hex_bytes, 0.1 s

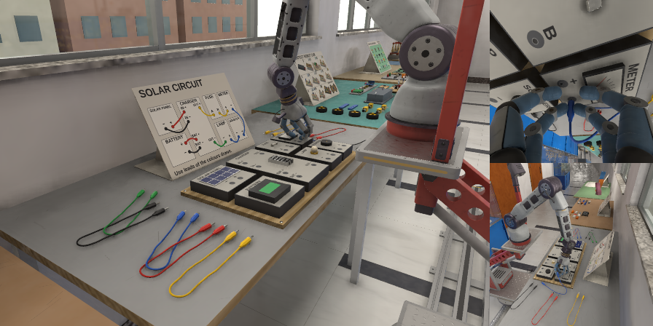R 204 395 1245, 35 91 22, -61 4 79, 23, tips 18 -20 130, 18 19 129, -18 10 143, -18 -12 145. Base. Camera 451, 0 37 93, 100 1 0

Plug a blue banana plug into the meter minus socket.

80580180D800800800D07800800800800800800800800800800800800800800800
